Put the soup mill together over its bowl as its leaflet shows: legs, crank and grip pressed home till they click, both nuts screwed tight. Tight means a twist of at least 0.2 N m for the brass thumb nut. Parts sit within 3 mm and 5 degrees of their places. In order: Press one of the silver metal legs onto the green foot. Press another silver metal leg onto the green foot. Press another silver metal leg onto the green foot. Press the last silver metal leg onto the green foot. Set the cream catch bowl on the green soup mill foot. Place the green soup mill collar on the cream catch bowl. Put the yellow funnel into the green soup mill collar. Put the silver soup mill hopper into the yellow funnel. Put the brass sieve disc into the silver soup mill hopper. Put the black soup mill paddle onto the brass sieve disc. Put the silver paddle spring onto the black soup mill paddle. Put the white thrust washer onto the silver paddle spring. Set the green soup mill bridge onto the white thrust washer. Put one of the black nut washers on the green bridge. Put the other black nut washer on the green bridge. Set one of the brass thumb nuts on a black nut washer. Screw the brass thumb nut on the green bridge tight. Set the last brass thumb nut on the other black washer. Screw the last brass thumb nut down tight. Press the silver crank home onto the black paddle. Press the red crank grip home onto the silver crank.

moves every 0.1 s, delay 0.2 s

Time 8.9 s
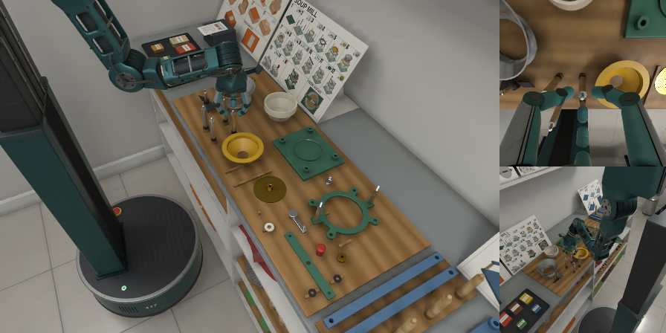C549 R486688467500600501498501400033t500475652i521512652m479512652e420638448

R500507500
hold
hold
hold
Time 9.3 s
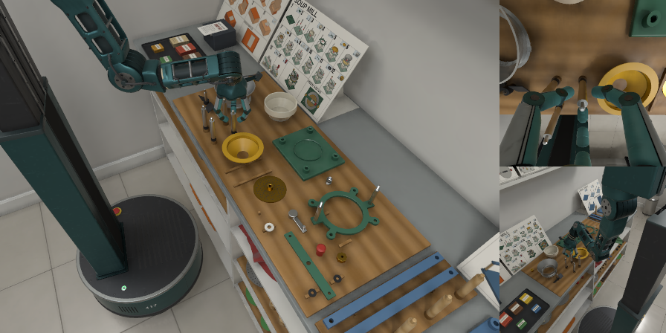C549 R486692467500600501498501400033t500475652i521512652m479512652e420638448

Rt500505500i496498500m504498500
hold
Rt500505500i496497500m504497500
Rt500505500i496497500m505497500
Rt500505500i496497500
